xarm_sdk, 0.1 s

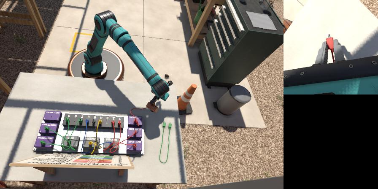R 510 636 899, -35 18 -92, 45 89 1, 16. Camera 1151 457 1889, -53 4 -85, -15 98 14
arm.set_servo_cartesian([509.9, 635.9, 898.8, 179.6, -23.5, 153.4])
arm.set_gripper_position(122)

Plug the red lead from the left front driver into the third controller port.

arm.set_servo_cartesian([555.7, 587.8, 946.5, 180.2, -12.2, 158.1])
arm.set_gripper_position(0)
